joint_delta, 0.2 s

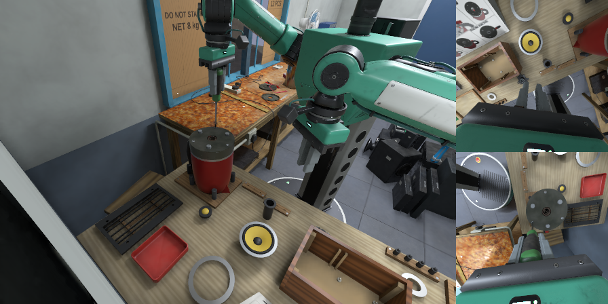R joints 124 22 -109 94 120 -83 128, 566 -57 365, 1 0 -100, 89 46 1, 29. L joints 99 59 -84 116 -80 100 -134, 502 284 297, 0 0 -100, -22 -98 0, 15. Torso joints 605. Base. Camera 837 516 602, -39 -69 -61, -88 46 4

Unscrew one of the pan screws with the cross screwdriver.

R467510540502471472265471 L500499500499500500500500 B500500500
